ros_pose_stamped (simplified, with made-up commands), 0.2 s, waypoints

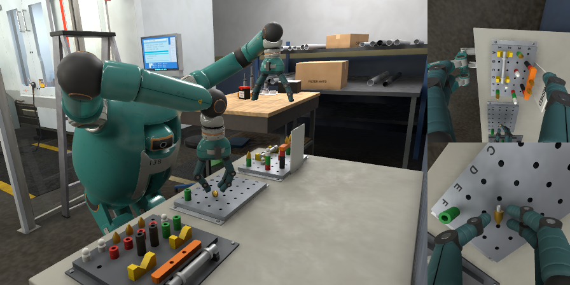R 452 -122 44, -8 8 -99, 64 77 1, 22, tips 0 -20 145, 12 19 147, -12 19 146. L 416 333 226, 0 0 -100, 100 -1 0, 126, tips 0 75 145, 12 -74 147, -12 -74 147. Base. Camera 908 -757 390, -56 78 -27, 82 57 -4
right_pose: {position: {x: 0.4524, y: -0.1219, z: 0.0435}, orientation: {x: -0.339, y: -0.939, z: -0.024, w: 0.051}}
right_gripper: {position: 0.0218}
right_thumb: {thumb_x: 0.0000, thumb_y: -0.0200, thumb_z: 0.1452}
right_index: {index_x: 0.0115, index_y: 0.0187, index_z: 0.1466}
right_middle: {middle_x: -0.0115, middle_y: 0.0191, middle_z: 0.1463}
left_pose: {position: {x: 0.4163, y: 0.3333, z: 0.2263}, orientation: {x: 0.711, y: 0.703, z: 0.001, w: 0.002}}
left_gripper: {position: 0.1261}
left_thumb: {thumb_x: 0.0000, thumb_y: 0.0751, thumb_z: 0.1454}
left_index: {index_x: 0.0115, index_y: -0.0740, index_z: 0.1466}
left_middle: {middle_x: -0.0115, middle_y: -0.0740, middle_z: 0.1466}
base: {forward: 0.0000, left: 0.0000, turn_left: 0.000}

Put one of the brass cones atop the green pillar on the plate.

right_pose: {position: {x: 0.4527, y: -0.1227, z: 0.0451}, orientation: {x: -0.311, y: -0.942, z: -0.057, w: 0.110}}
right_gripper: {position: 0.0220}
right_thumb: {thumb_x: 0.0000, thumb_y: -0.0201, thumb_z: 0.1452}
right_index: {index_x: 0.0115, index_y: 0.0188, index_z: 0.1466}
right_middle: {middle_x: -0.0115, middle_y: 0.0192, middle_z: 0.1462}
left_pose: {position: {x: 0.4165, y: 0.3332, z: 0.2263}, orientation: {x: 0.711, y: 0.703, z: 0.001, w: 0.002}}
base: {forward: 0.0001, left: -0.0001, turn_left: 0.000}
